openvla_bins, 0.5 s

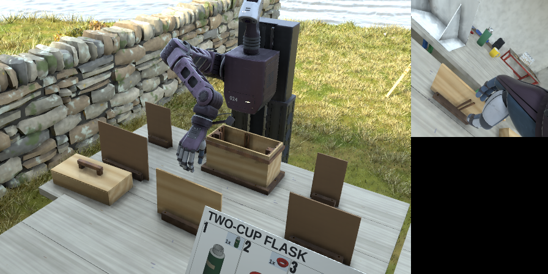R -31 84 1245, 0 87 50, -55 42 -72, 35, tips 13 15 104, 18 63 105, 3 63 105, -10 64 102, -23 65 92. Base. Camera 893, 1 -87 -49

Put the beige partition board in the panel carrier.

107 145 99 128 128 128 111 128 128 128 128 128 128 128 128 128 128 128 128 128 128 128 128 128 128
